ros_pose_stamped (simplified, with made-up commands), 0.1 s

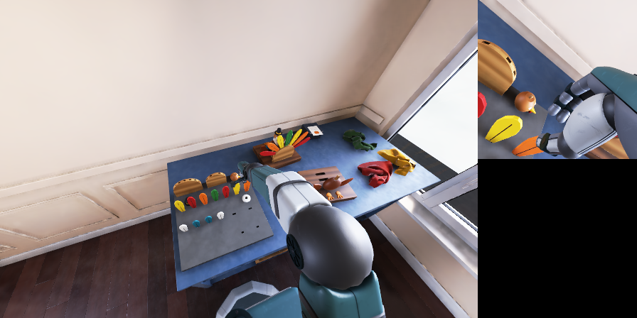R 135 650 189, 1 4 -100, 13 99 4, 28, tips 15 25 125, 21 68 125, 4 68 125. Base. Head 70 50. Camera -34 246 855, 22 60 -77, 94 -34 0
pose: {position: {x: 0.1347, y: 0.6500, z: 0.1886}, orientation: {x: 0.065, y: 0.998, z: 0.019, w: 0.004}}
gripper: {position: 0.0282}
thumb: {thumb_x: 0.0155, thumb_y: 0.0252, thumb_z: 0.1247}
index: {index_x: 0.0209, index_y: 0.0685, index_z: 0.1255}
middle: {middle_x: 0.0044, middle_y: 0.0683, middle_z: 0.1251}
base: {forward: 0.0000, left: 0.0000, turn_left: 0.000}
head: {pan: 1.221, tilt: 0.874}

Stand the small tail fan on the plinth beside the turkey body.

pose: {position: {x: 0.0952, y: 0.6864, z: 0.1930}, orientation: {x: 0.043, y: 0.999, z: 0.018, w: -0.005}}
thumb: {thumb_x: 0.0154, thumb_y: 0.0253, thumb_z: 0.1247}
index: {index_x: 0.0209, index_y: 0.0689, index_z: 0.1256}
middle: {middle_x: 0.0045, middle_y: 0.0684, middle_z: 0.1250}
base: {forward: -0.0001, left: 0.0000, turn_left: 0.000}
